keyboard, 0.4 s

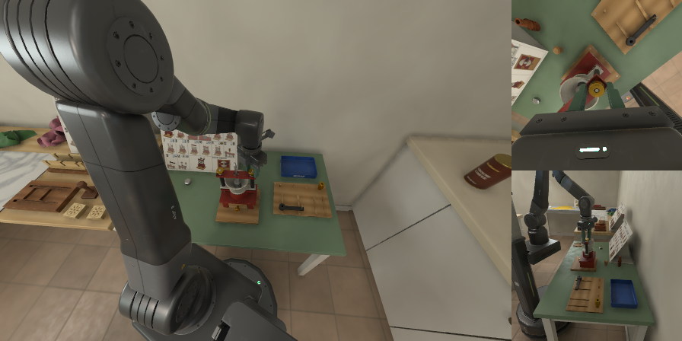R -15 529 432, 0 100 0, 71 0 -71, 37. Base. Head -61 50. Camera 776, 0 77 64, 100 0 0

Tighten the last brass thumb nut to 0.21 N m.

> w1 q12 x37
